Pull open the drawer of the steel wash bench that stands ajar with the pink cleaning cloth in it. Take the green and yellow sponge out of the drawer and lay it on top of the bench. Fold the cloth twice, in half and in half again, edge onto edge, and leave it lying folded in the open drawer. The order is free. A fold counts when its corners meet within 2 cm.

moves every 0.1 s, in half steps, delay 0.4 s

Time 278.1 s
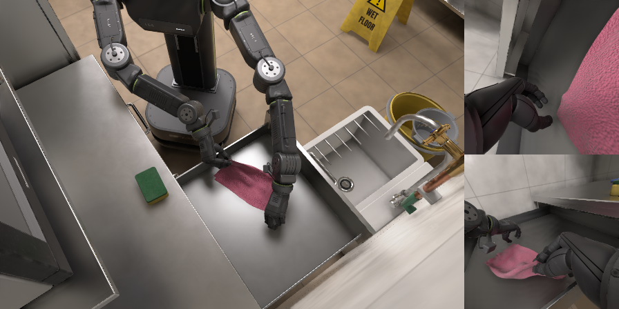C565 R496767367574566485480500402000t513532606i519541605m507542607r492536547l482535543e405730438 L535782323526591467555514582021t512478604i520443605m505443605r492466556l482467550e527731428

hold
hold
L498496506
hold
hold
L498496506
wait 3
L487476516
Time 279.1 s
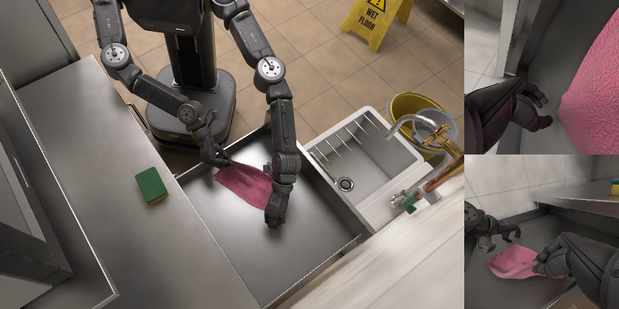C565 R496767367574566485480500402000t513532606i519541605m507542607r492536547l482535543e405730438 L535782323527591467555514582021t512478604i520443605m505443605r492466556l482467550e527731428

L472458529500502500500e558460527
L459450543503506503500
L450454555506512507500
L440468563515520511500
L431478568520530515500
L424486574524536519500
L424492574526540520500
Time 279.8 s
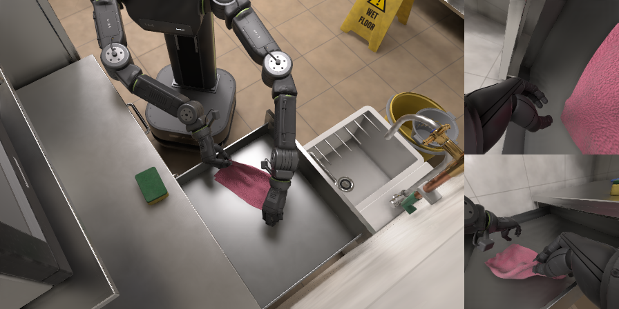C565 R496767367574565485480500402000t513532606i519541605m507542607r492536547l482535543e405730438 L532777326527590466556514582021t512478604i520443605m505443605r492466556l482467550e534726432

L429498567524538519500
L440506557522534519500
L452516545516524513500
L461528533
L472536525
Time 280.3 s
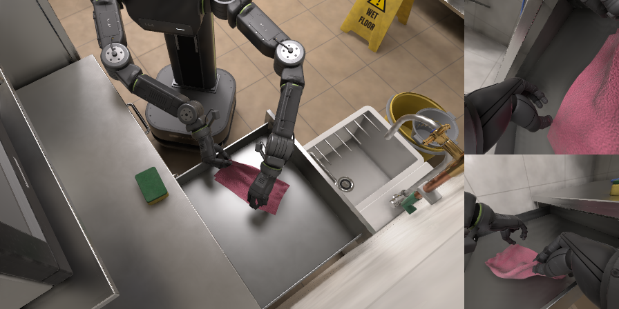C565 R496767367574565485480500402000t513532606i519541605m507542607r492536547l482535543e405730438 L520774338513596474568510572021t512478604i520443605m505443605r492466556l482467550e543723438

L479540519
L485530513
hold
L496506505
hold
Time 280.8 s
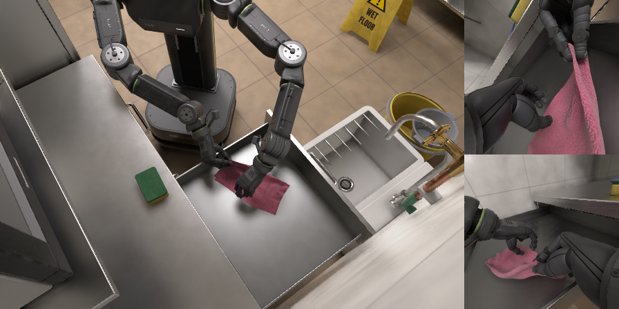C565 R496767367574566485480500402000t513532606i519541605m507542607r492536547l482535543e405730438 L510778347502598483578509562021t512478604i520443605m505443605r492466556l482467550e544725439

hold
hold
hold
hold
L499498502
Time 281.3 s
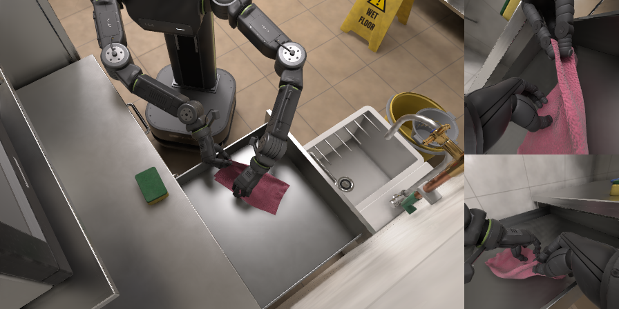C565 R496767367574566485480500402000t513532606i519541605m507542607r492536547l482535543e405730438 L509782348501599483578510562021t512478604i520443605m505443605r492466556l482467550e544727440

L500498500
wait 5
L497498501
L497500501
hold
L499502502
hold
L499502502t501500501
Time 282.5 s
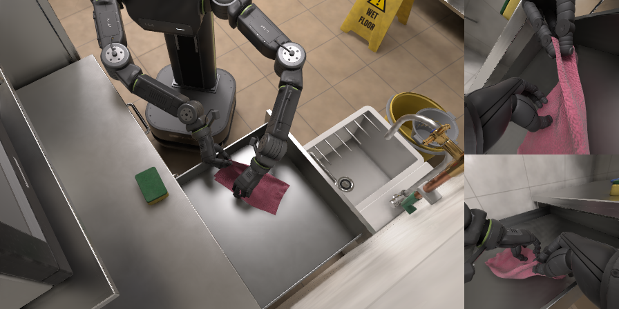C565 R496767367574566485480500402000t513532606i519541605m507542607r492536547l482535543e405730438 L509782348501599483578510562021t512478604i520443605m505443605r492466556l482467550e543727439

Lt501501501
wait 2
R500498504 L495502496
R501498507t501513495i500498499m498496496r500500501l500500501 L493502491
R503498508t500499498i501509501m499508498r500499503l500499503 L488502482
R500498509t500489499i501516501m499516499r500498507l501497505 L487502475
R502496510t500486499i501518500m499518500r500499504l501498506 L483502469
R500492509i500514499 L483502464
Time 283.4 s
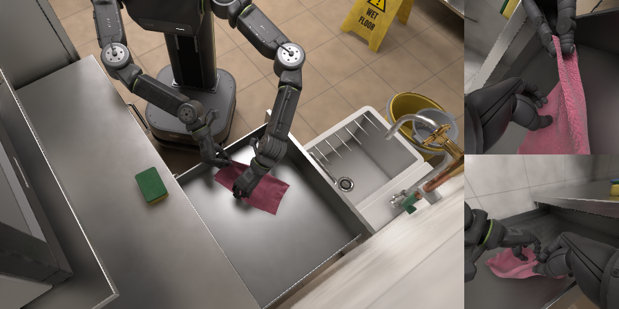C565 R496767367574565485480500402000t513532606i519541605m507542607r492536547l482535543e405730439 L509782348501599483578509562021t512478605i520443605m505443605r492466556l482467550e543727439

R501486507t500495500i500507499m499505500r500500502 L483502464500500500500
R501482507r500499502 L484502467
R500476504r500499502 L486502472
R498472504r500500502 L489502480
R499478502
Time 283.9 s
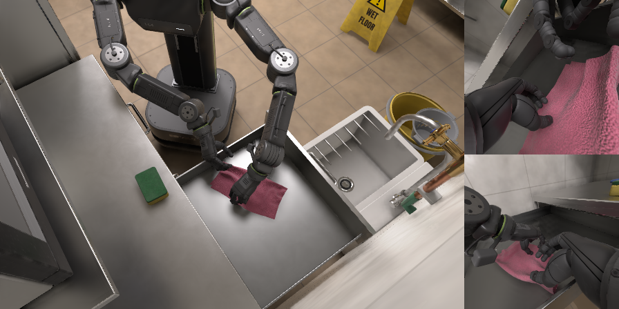C565 R497766369574566485480500402028t512519604i520559606m505560606r492534552l482533549e405730438 L506782342501599483578509562022t513478605i520443605m505443605r492466556l482467550e538728435

R499486502 L495504496
Lt500501499
hold
hold
L499502502t501501500
